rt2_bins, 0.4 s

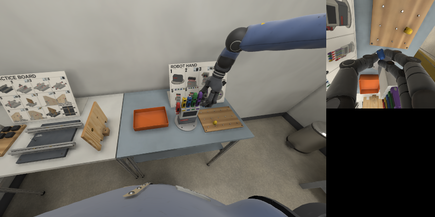R 637 -207 114, -20 19 -96, -92 -36 13, 4, tips 0 -16 175, 15 17 178, -15 3 175. Base. Camera 134 2 613, 65 6 -75, 9 -100 0

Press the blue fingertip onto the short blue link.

0 148 163 188 128 129 96 255 128 128 128 128 128 128 128 128 128 128 128 128
